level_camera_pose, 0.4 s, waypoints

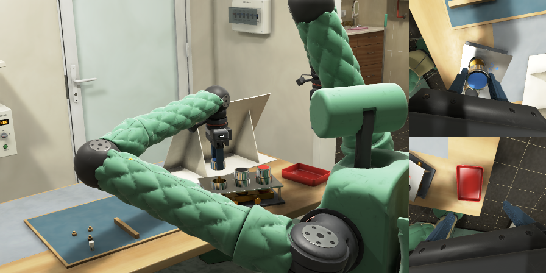R 390 524 1878, 0 100 0, 48 0 87, 110. L 23 591 1656, 1 100 0, -23 0 97, 46. Camera 737, -1 29 96, 100 3 0
R598631720500600500548500587110 L506648664501600500477500597046

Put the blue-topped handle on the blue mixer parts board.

L492643667501600500477500597036
